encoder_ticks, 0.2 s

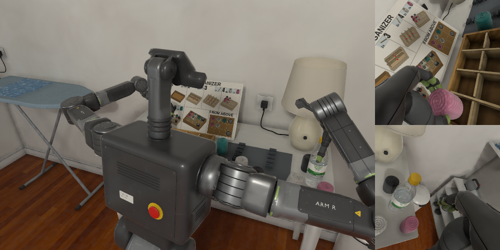R joints 64 82 -23 125 69 -104 61, 409 -414 233, 0 0 -100, 86 -50 0, 96, tips 15 -12 123, 21 106 124, 4 106 125, -13 107 122, -28 104 102. L joints 93 74 -75 101 96 -61 -10, 516 342 137, 1 -1 -100, -81 59 -1, 45, tips 14 -15 124, 23 -75 125, 7 -75 125, -11 -43 56, -22 -42 51. Torso joints 184. Camera -417 -391 738, 74 47 -48, 52 -85 -4
2780,2978,1784,3473,2835,860,2742,96,15,-12,123,21,106,124,4,106,125,-13,107,122,-28,104,102,3101,2894,1191,3203,3143,1349,1929,45,14,-15,124,23,-75,125,7,-75,125,-11,-43,56,-22,-42,51,184

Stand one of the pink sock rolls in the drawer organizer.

2780,2978,1784,3473,2835,860,2742,96,15,-12,123,21,106,124,4,106,125,-13,107,122,-28,104,102,3094,2901,1191,3200,3147,1354,1917,30,15,-29,123,22,-68,124,7,-69,124,-11,-44,55,-22,-42,51,184
